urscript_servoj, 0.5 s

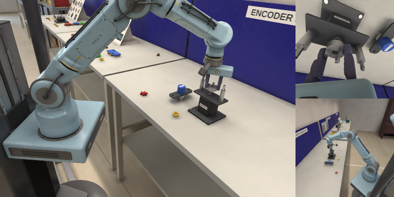R joints -6 39 11 79 -28 74 -73, 633 130 137, 0 0 -100, -94 33 0, 35. Torso joints 507. Base. Camera 424 -626 497, -4 86 -50, 100 6 3
servoj([-0.1115, 0.6787, 0.1904, 1.3839, -0.4956, 1.2873, -1.2709])
rq_move(132)
set_torso([0.507])
set_base([0.000, 0.000, 0.0000])

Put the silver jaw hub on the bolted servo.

servoj([-0.1083, 0.6876, 0.1907, 1.4088, -0.4861, 1.2462, -1.2540])
rq_move(255)
